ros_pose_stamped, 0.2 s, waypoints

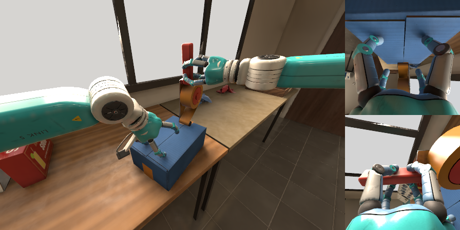R 555 -192 333, 79 61 -6, -41 44 -80, 25, tips 0 -19 122, 21 0 122, 0 19 122, -20 0 122. L 460 -68 140, 34 -46 -82, 23 89 -41, 100, tips 0 57 123, 57 0 123, 0 -56 123, -56 0 123. Base. Head -16 30. Camera 162 -25 399, 83 -24 -50, -27 -96 0
right_pose: {position: {x: 0.5554, y: -0.1917, z: 0.3330}, orientation: {x: -0.520, y: 0.512, z: -0.093, w: 0.678}}
right_gripper: {position: 0.0254}
right_thumb: {thumb_x: 0.0000, thumb_y: -0.0195, thumb_z: 0.1224}
right_index: {index_x: 0.0207, index_y: 0.0000, index_z: 0.1219}
right_middle: {middle_x: 0.0000, middle_y: 0.0194, middle_z: 0.1220}
right_ring: {ring_x: -0.0203, ring_y: 0.0000, ring_z: 0.1219}
left_pose: {position: {x: 0.4600, y: -0.0683, z: 0.1400}, orientation: {x: 0.073, y: 0.951, z: -0.228, w: 0.197}}
left_gripper: {position: 0.0997}
left_thumb: {thumb_x: 0.0000, thumb_y: 0.0567, thumb_z: 0.1234}
left_index: {index_x: 0.0567, index_y: 0.0000, index_z: 0.1232}
left_middle: {middle_x: 0.0000, middle_y: -0.0563, middle_z: 0.1233}
left_ring: {ring_x: -0.0563, ring_y: 0.0000, ring_z: 0.1233}
base: {forward: 0.0000, left: 0.0000, turn_left: 0.000}
head: {pan: -0.277, tilt: 0.524}

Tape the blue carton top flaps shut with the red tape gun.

right_pose: {position: {x: 0.5513, y: -0.1865, z: 0.3307}, orientation: {x: -0.519, y: 0.514, z: -0.090, w: 0.677}}
right_gripper: {position: 0.0105}
right_thumb: {thumb_x: 0.0010, thumb_y: 0.0062, thumb_z: 0.1070}
right_index: {index_x: -0.0183, index_y: 0.0010, index_z: 0.0880}
right_middle: {middle_x: 0.0040, middle_y: -0.0196, middle_z: 0.0890}
right_ring: {ring_x: 0.0174, ring_y: 0.0010, ring_z: 0.0920}
left_pose: {position: {x: 0.4604, y: -0.0672, z: 0.1345}, orientation: {x: 0.071, y: 0.951, z: -0.229, w: 0.195}}
left_gripper: {position: 0.1009}
left_thumb: {thumb_x: 0.0000, thumb_y: 0.0570, thumb_z: 0.1227}
left_index: {index_x: 0.0591, index_y: 0.0000, index_z: 0.1236}
left_middle: {middle_x: 0.0000, middle_y: -0.0567, middle_z: 0.1233}
left_ring: {ring_x: -0.0566, ring_y: 0.0000, ring_z: 0.1232}
base: {forward: -0.0001, left: 0.0000, turn_left: 0.001}
head: {pan: -0.262, tilt: 0.534}
